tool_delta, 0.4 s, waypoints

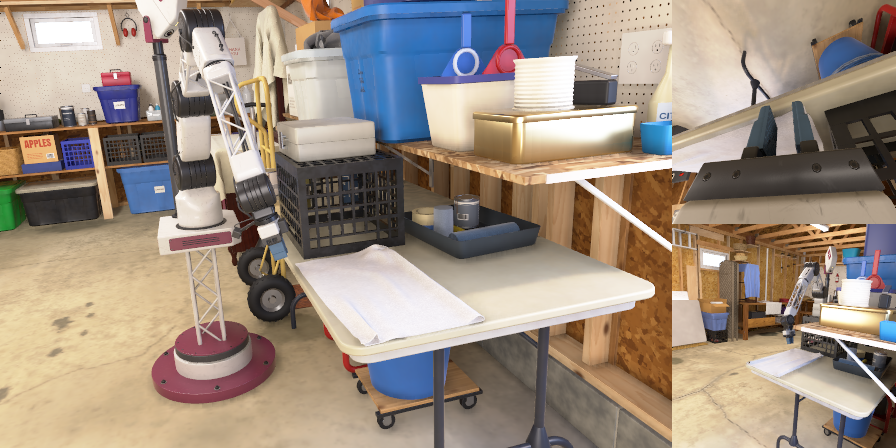R -189 481 1446, 27 96 5, -4 -4 100, 22. Camera 1270, -2 27 96, 100 6 0

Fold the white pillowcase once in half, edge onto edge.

R493499498491497471504
